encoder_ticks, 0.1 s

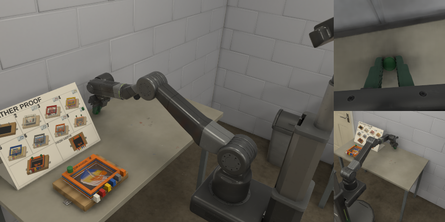R joints 0 76 24 -2 57 6, 897 -76 18, 38 -3 -93, -10 -100 0, 21. Torso joints 455. Base. Camera -179 876 863, 47 -72 -51, -82 -57 6
2050,2912,2325,2023,2702,2118,21,455,0,0,2048

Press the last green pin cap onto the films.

2050,2912,2325,2023,2702,2118,0,455,0,0,2048
